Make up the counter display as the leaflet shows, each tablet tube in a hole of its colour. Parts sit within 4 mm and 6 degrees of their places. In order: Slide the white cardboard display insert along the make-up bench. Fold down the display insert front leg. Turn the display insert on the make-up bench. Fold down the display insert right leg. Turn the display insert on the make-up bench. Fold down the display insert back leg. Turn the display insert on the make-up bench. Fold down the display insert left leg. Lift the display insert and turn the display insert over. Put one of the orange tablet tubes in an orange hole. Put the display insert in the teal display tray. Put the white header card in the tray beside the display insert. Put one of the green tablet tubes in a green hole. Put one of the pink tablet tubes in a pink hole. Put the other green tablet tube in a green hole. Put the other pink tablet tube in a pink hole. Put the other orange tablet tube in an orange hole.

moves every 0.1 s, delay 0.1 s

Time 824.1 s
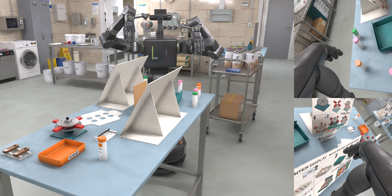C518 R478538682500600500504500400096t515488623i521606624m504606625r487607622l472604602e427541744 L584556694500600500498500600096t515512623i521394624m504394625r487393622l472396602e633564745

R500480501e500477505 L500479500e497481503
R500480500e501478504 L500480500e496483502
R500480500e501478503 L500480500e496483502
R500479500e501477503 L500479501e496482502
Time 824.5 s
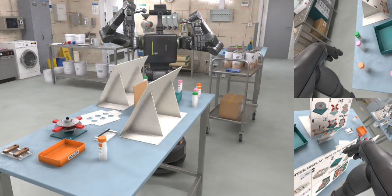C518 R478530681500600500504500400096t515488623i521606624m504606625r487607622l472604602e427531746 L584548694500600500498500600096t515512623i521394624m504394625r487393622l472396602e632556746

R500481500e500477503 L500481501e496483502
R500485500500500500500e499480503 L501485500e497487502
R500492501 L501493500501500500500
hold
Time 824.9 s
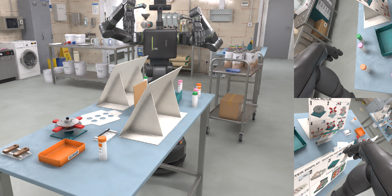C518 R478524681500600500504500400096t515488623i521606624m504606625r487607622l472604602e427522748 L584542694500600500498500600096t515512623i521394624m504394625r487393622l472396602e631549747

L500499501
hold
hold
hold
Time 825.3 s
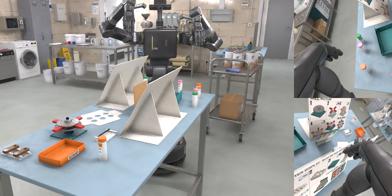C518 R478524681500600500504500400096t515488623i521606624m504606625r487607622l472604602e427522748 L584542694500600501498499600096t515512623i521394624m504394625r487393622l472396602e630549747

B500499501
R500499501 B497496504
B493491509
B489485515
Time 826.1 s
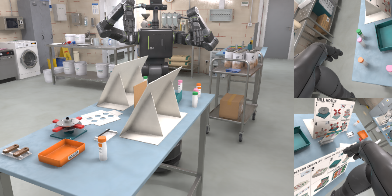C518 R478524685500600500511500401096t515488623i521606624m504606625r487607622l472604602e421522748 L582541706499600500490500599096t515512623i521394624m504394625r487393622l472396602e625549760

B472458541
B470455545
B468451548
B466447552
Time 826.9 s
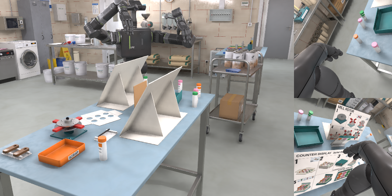C518 R472524697500600500540500408096t515488623i521606624m504606625r487607622l472604602e401522741 L565542748499600500461500592096t515512623i521394624m504394625r487393622l472396602e592549811

B462440558
B462441558
B462442557
B463444555
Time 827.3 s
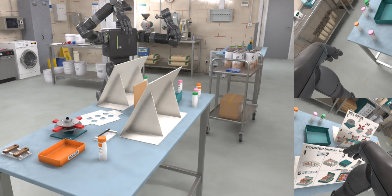C518 R467524704500600500556500417096t515488623i521606624m504606625r487607622l472604602e389522734 L550542771499600500445500584096t515512623i521394624m504394625r487393622l472396602e564549837

B465446552
B467449550
B468452548
B471456544
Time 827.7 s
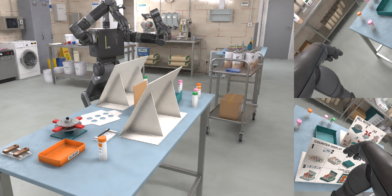C518 R461524709500600500569500427096t515488623i521606624m504606625r487607622l472604602e380522726 L532541788499600500432500574096t515512623i521394624m504394625r487393622l472396602e535549857

B473460539
B476465534
B479470530
B483475524
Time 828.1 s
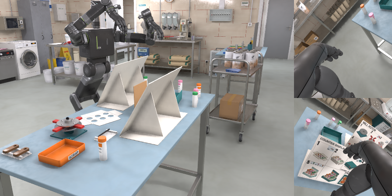C518 R456524711500600500577500436096t515488623i521606624m504606625r487607622l472604602e373522719 L517541798500600500424500565096t515512623i521394624m504394625r487393622l472396602e512549868

B487481519
B491487514
B495493508
B498497502
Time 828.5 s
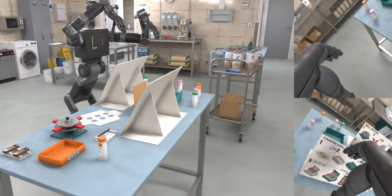C518 R454524712500600500580500440096t515488623i521606624m504606625r487607622l472604602e371522715 L511541803500600500421500561096t515512623i521394624m504394625r487393622l472396602e500549873

B501496500
B502492500
B503487501
B504483501
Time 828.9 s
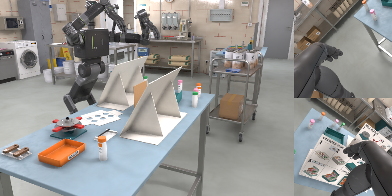C518 R454524711500600500580500440096t515488623i521606624m504606625r487607622l472604602e370522714 L511542802499600500421499561096t515512623i521394624m504394625r487393622l472396602e498549871

R496499498 B506478501
B506473502
B507469502
B509465502
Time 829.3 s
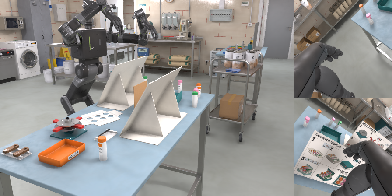C518 R450524701500600500580500440096t515488623i521606624m504606625r487607622l472604602e366522705 L506542792499600500420500561096t515512623i521394624m504394625r487393622l472396602e494549863

B510462502
B510458503
B511454503
B512450503
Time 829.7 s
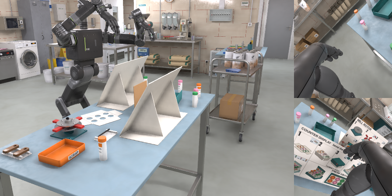C518 R445524685500600500581500441096t515488623i521606624m504606625r487607622l472604602e361522689 L500542776499600500420499560096t515512623i521394624m504394625r487393622l472396602e487549848

B512448503
B513444504
B514442504
B515440504
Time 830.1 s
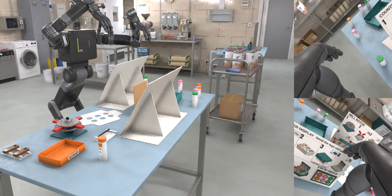C518 R436524664500600500581500442096t515488623i521606624m504606625r487607622l472604602e353522667 L490542755499600500419500559096t515512623i521394624m504394625r487393622l472396602e478549827

B515438503
B515437503
B516436504
B516433505
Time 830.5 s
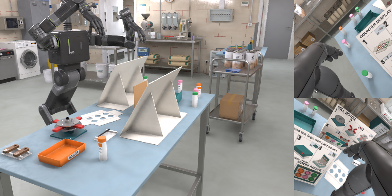C518 R427524638500600500582500443096t515488623i521606624m504606625r487607622l472604602e344522641 L480542730499600500419499558096t515512623i521394624m504394625r487393622l472396602e467549802

B516433504
B516433504
B517432504
B517433504
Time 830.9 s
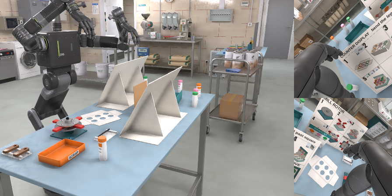C518 R418524610500600500583500444096t515488623i521606624m504606625r487607622l472604602e334522612 L470542703499600500418500557096t515512623i521394624m504394625r487393622l472396602e455549775

B516434504
B516435504
B515437504
B515438504
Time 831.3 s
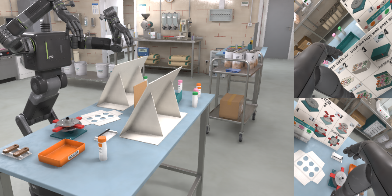C518 R409524583500600500583500445096t515488623i521606624m504606625r487607622l472604602e326522584 L460541676499600500417499556096t515512623i521394624m504394625r487393622l472396602e445549748

B515439504
B514441504
B513444503
B513446503
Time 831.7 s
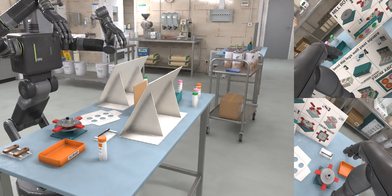C518 R401524558500600500584500446096t515488623i521606624m504606625r487607622l472604602e318522558 L451542652499600500417499555096t515512623i521394624m504394625r487393622l472396602e435549724

B512450503
B511454503
B511457503
B510460503
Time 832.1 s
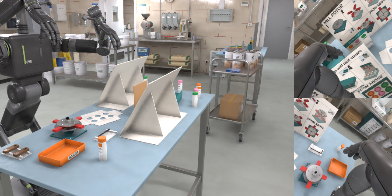C518 R395524538500600500585500447096t515488623i521606624m504606625r487607622l472604602e311522536 L444541632499600500416500554096t515512623i521394624m504394625r487393622l472396602e427549703

B509464502
B507469502
B506473502
B505477501
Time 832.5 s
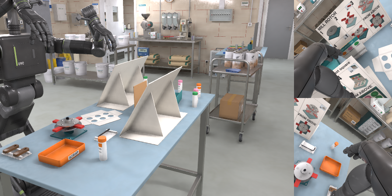C518 R391524523500600500585500447096t515488623i521606624m504606625r487607622l472604602e307522520 L439542618499600500416499554096t515512623i521394624m504394625r487393622l472396602e421549689

B505482501
B504486501
B502491501
hold
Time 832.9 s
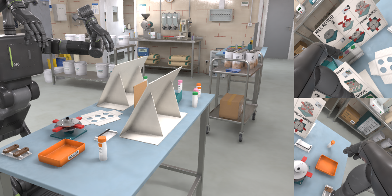C518 R389524516500600500585500447096t515488623i521606624m504606625r487607622l472604602e305522512 L437542611499600500416499554096t515512623i521394624m504394625r487393622l472396602e419549681

hold
hold
hold
hold
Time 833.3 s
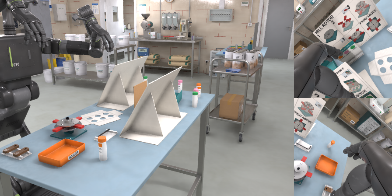C518 R389524517500600500585500448096t515488623i521606624m504606625r487607622l472604602e305522511 L437541612499600500415500553096t515512623i521394624m504394625r487393622l472396602e418549680

hold
hold
hold
hold
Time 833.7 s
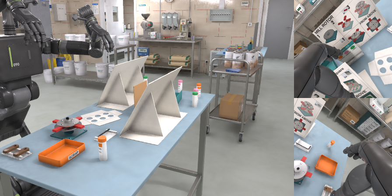C518 R389524516500600500585500448096t515488623i521606624m504606625r487607622l472604602e305522511 L437542611499600500416499553096t515512623i521394624m504394625r487393622l472396602e418549680

Lt516492501i501489495m500510500r500507500l500507504
Lt523482501i502492497m500519501r500518503l498512506
Lt521469501i503492496m499519501r498520503l496517507
Lt512457498i502492496m499518499r497520501l496517506
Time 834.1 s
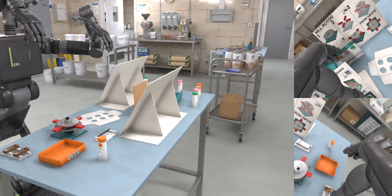C518 R389524517500600500585500448096t515488623i521606624m504606625r487607622l472604602e305522511 L437542612499600500416500553089t532501625i522387621m504407626r487404623l471404607e418549680

Lt506455492i502492495m500519497r498519499l498518504
Lt503457487i501490494m501518496r500519498l500518502
Lt502468485i501493495m501517494r502518496l503517501
Lt502481489m501517493r502518495l505516499
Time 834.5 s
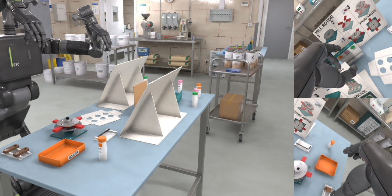C518 R389524516500600500585500448096t515488623i521606624m504606625r487607622l472604602e305522511 L437542612499600500415500553029t541449616i524380618m504429623r485429623l468427612e418549680

Lt502491494i501493495m501516492r502517494l506515498
Lt503497498i501493495m501515491r502516492l506515497
Lt503499499i501493495m500514490r502515491l506515495
Lt503500499i500493495m500513489r502514490l506514494
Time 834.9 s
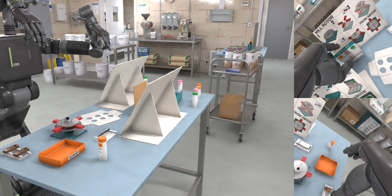C518 R389524516500600500585500448096t515488623i521606624m504606625r487607622l472604602e305522511 L437542612499600500415500553009t544436608i525375614m505449613r488450614l475446610e418549680

Lt503500499i500493495m500512489r502513489l505514493
Lt504500499i500493495m500510488r502512488l505513492
Lt510499495i501494494m501509487r502511488l504511492
L498498501t513498493i501494494m500508487r501510487l507507493
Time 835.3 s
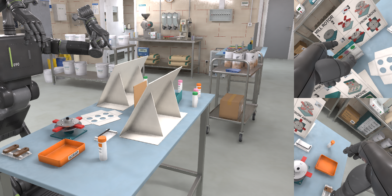C518 R389524516500600500585500448096t515488623i521606624m504606625r487607622l472604602e305522511 L437542612499600500415500553005t549435607i525367609m505464598r490466600l476465601e418549680

L498498502i501492492m500507487r501509487l506501496
Li501492491m500504488r501506488l505501496
Lm500501491r501503491l504501496
Lm500499493r500500493l504501495
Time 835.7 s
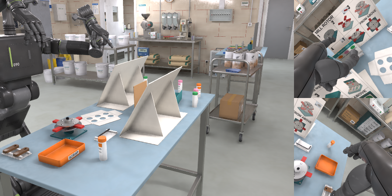C518 R389524517500600500585500448096t515488623i521606624m504606625r487607622l472604602e305522511 L437541612499600500416500553003t561433600i526359599m505472582r492476585l481469595e418549680

Lm500498495r500499494l504501495
Rt522513500i501510495m500486500r500490501l500489505 Lt500500499m500498495r499499494l504501495
Rt523521501i502508497m500481501r499481503l497487506 Lm500497495r499499494l504501495
Rt520536502i503508497m499484502r497480503l496483507 Lm500497495r499499494l504501495
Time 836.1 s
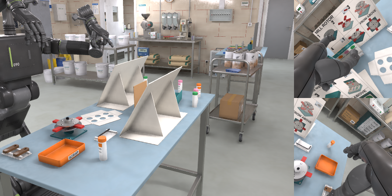C518 R389524516500600500585500448095t526494624i521609623m504599626r487602622l472599605e305522511 L437541612499600500416500553005t561433600i527357597m505469575r492475577l482470590e418549680

Rt509543496i502508496m499481498r497480501l497482505 Lm500497496r500498495l504501495
Rt505544491i502507496m500481497r499481499l498482503 Lm500497496r500498495l504501495
Rt503541485i501508496m501482496r501481498l501483502 Lm500497496r500497495l503501495
Rt503528486i501508495m501483494r502482496l503484500 Lm500496496r499497496l503501495
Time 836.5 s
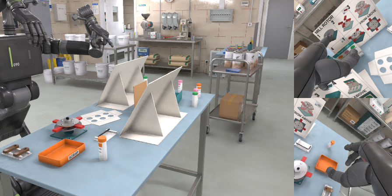C518 R389524517500600500585500448038t541543620i524616620m503575624r485576624l468577611e305522511 L437541612499600500415500553007t561433599i527357597m505465569r492473570l483472585e418549680

Rm501483493r502482495l505484499 Lm500496496r499497496l502500495
Rt503507495i501507495m501484492r502483493l506485498 Lm500496497r499497496l501500495
Rt503502498i501507495m501485491r502484492l506485496 Lr499497496l501500495
Rt503501499i501507495m500486490r502485491l506486495 Lr499497496l501500495
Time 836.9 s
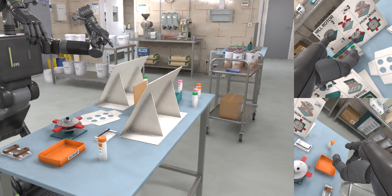C518 R389524517500600500585500448008t544564608i525621617m505555616r487553617l473558610e305522511 L437541612499600500415500553010t561433599i527357597m505460564r491469565l483473579e418549680

Rt503500499i500507495m500487489r502486490l506486494 Lr500496496l501500495
Rt503500499i500507495m500488488r502487489l505487493 Lr500496497l501499495
Rt503500499i500507495m500489488r502488488l505487492 Lr500496497l501499495
Rt507501497i501507495m501491487r502489487l504489492 Ll501499495
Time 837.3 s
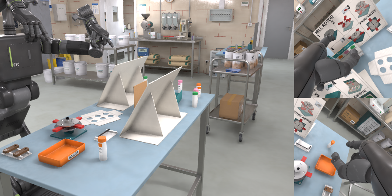C518 R389524516500600500585500448002t549565607i525626614m505538602r490536605l478541604e305522511 L437541612499600500416500553010t561433599i527357597m505460564r491464560l483473573e418549680

Rt512502493i501507495m500492487r502490487l506493493 Ll501499495
R498498502i501506494m500494487r501492487l506499496 Ll500499495
Ri501506494m500497489r500495489l505499496 Ll500498496
Ri501506494m500499492r500498492l504499496 Ll500498496
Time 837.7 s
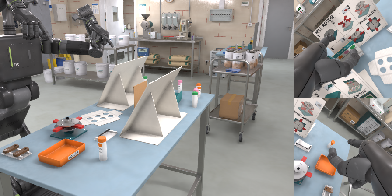C518 R389524517500600500585500448000t560567601i526632609m505529586r492524589l481531595e305522511 L437541612499600500416500553010t561433599i527357597m505460564r491462558l482471567e418549680

Ri501506494m500501494r500500493l504499495 Ll500498496
Ri500506494m500502495r500501494l504499495 Ll500498496
R498500501i500506494m500502495r500501494l504499495 L499499500l500498496
R492504505500498500500t500500499i500506493m500503495r500501494l504499495 L497500496501503501500l500498496e500496498
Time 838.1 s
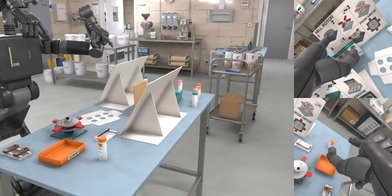C518 R389524517500600500585500448000t561567600i526636606m505530577r492524580l482530591e305522511 L437541612499600500416500553010t561433599i527357597m505460564r491462558l482469562e418549680

R483510510500496500500i501506493m500503495r500502495l504499495 L494501492503506503500l500498496e500492496
R473518516500494500500i501506493m500503495r499502495l503499495 L489502487505509505500l499497497e501488494
R465525520500492500500m500503496r499502495l503499495 L487504483506512507500l499497497e501486492
R461530523500491500500i501506493m500503496r499502495l503499495 L487506482507514508500l499497497e500486490
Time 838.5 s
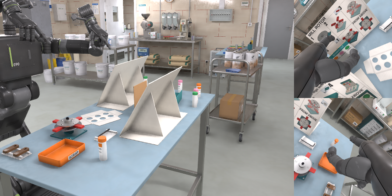C518 R381529521500600500588500453004t561567599i526640601m505533571r492526573l483528586e299525509 L434543608495600505421493561010t561433599i527357597m505460564r491462558l480466558e418546679

R461530524501491500500i501505493m500504496r500503495l502499495 L490507483507514508500l499497497e499486490
R463532524501490501500i500504495m500504496r500503496l502500495 L493510487507514508500e499488492
R465534523501490501500i500501498m500504496r499503496l502500495 L496512490506513508500e499491494
R467536523500490500500i500502498r499503496l501500495 L499513494507513507500e499491497
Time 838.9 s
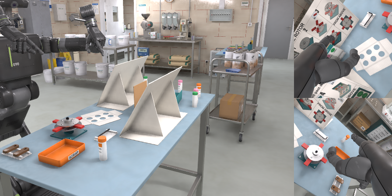C518 R366542531500600500594500465009t561567599i527644596m505538566r492530566l483527580e285533505 L430546602486597518436477573010t561433599i527357597m505460564r491462558l479463555e418541675

R468538522500490500500r499503496l501500495 L500514498507514506500e500491496
R470540522501490501500r499504497l501501495 L502517500508514505500e500492497
R473542522501489501500i500501498r499504497l501501495e464514504 L503519501509514504500e499493496
R478543522500489500500r499504497l501501495 L504521501509514504500e499492494
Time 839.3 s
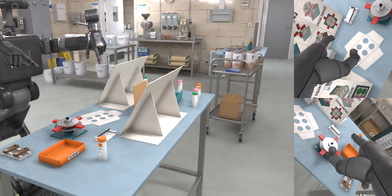C518 R354558539500600500598500478010t561567599i527645596m505540564r490534561l483527574e270541504 L430553601482593532453464581010t561433599i527357597m505460564r491462558l479462555e418537673

R481545521500489500500l501501495 L504524501509513503500e499494494
R486549521501489500500i500503496l501501495 L506530501510513503500
R492544518501489500500l501502496 L506528500510514503500e498501488
R497529511500493500500l500502496 L506531499510514503500
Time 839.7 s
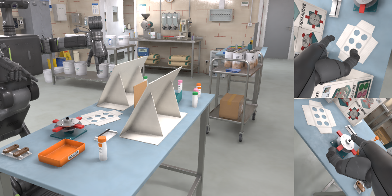C518 R347577548500600500600500493009t561567599i527643597m505540564r490537559l483528568e257545506 L433563601486587547471451582010t561433599i527357597m505460564r491462558l479462555e417536670

R499511505500497500500i500502498l500502496 L506530498509513503500
Rl500502496 L504521499505508502500
Ri500500499l500502496 L502507501
Ri500498501l500502496
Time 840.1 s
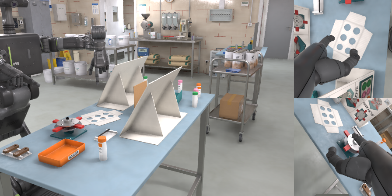C518 R347583549500600500600500498010t561567599i527645595m505540564r490538559l481531563e255546507 L435573600490581558485441580010t561433599i527357597m505460564r491462558l479462555e416538665

Ri500498502l500502496 L499498502500500500500
R500499502l500502496
Rl500503497
Rl500503497
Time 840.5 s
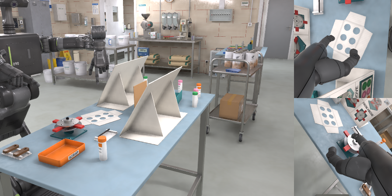C518 R347582549500600500600500498009t561567599i526644597m505540564r490538559l480533559e255546507 L435573600490581558485441580010t561433599i527357597m505460564r491462558l479462555e416538664

Rl500503497
Rl499503497
L500499502
R500499502
L500499502
hold
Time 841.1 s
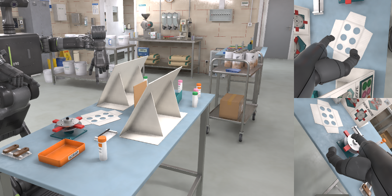C518 R347582549500600500600500498009t561567599i526643597m505540564r490538559l479537555e255546507 L435573600490581558485441580010t561433599i527357597m505460564r491462558l479462555e416538664

hold
R501508502500497500500 L500505501501502500500
R502519503500495500500 L502513501502503500500
R504533503500492500500 L504522500503505500500
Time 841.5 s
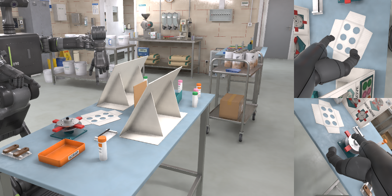C518 R347585550500600501600500500009t561567599i526643597m505540564r490538559l479537555e256546507 L435574600491581559486441579010t561433599i527357597m505460564r491462558l479462555e416538664

R506542505500489500500 L505528500504506500500
R506548506500487500500 L505531499504507501500
R505548507499488499500 L505531498504508501500
R503548510499490499500 L505531499505508500500
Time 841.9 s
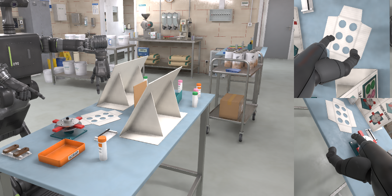C518 R350602551499600501599501515009t561567599i526643597m505540564r490538559l479537555e257551507 L437586600495577563493436577010t561433599i527357597m505460564r491462558l479462555e416543661

R500547513500492500500 L505531500505508500500
R498546515500494500500 L505531499504507500500
R496545516500496499500 L505532498504507501500
R494544518500496499500 L505531498504507501500
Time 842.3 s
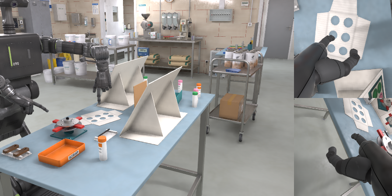C518 R350622556499600500597501526009t561567599i526643597m505540564r490538559l479537555e260559508 L440598599502573569501431573010t561433599i527357597m505460564r491462558l479462555e414549656

R493543518500496500500 L504530498504507501500
R493535517500497500500e507517504 L503525498504506500500
R494525513 L502518499503505500500
R496513508499499499500 L501509500
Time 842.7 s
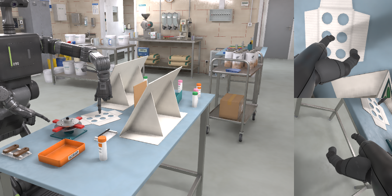C518 R347638562499600500595500530009t561567599i526643597m505540564r490538559l479537555e262567509 L442610597507568573509427568010t561433599i527357597m505460564r491462558l479462555e411554650

hold
hold
L500499501
hold
hold
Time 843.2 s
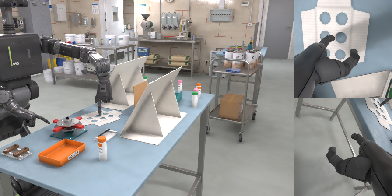C518 R347640564500600500595500531009t561567599i526643597m505540564r490538559l479537555e263569510 L442611597508568573510427567010t561433599i527357597m505460564r491462558l479462555e410555648

hold
R500499501
R500499500
hold
hold
R500499501
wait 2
L500500502499500501500
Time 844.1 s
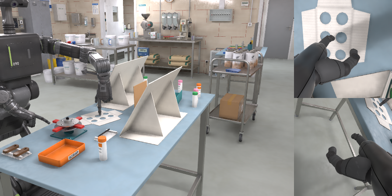C518 R347640563500600500595500531009t561567599i526643597m505540564r490538559l479537555e263569510 L442611597508568573510427567010t561433599i527357597m505460564r491462558l479462555e410555648

L501502503498500502500
L502504503497500504500
L502505503496500505500
L502505503496500505500
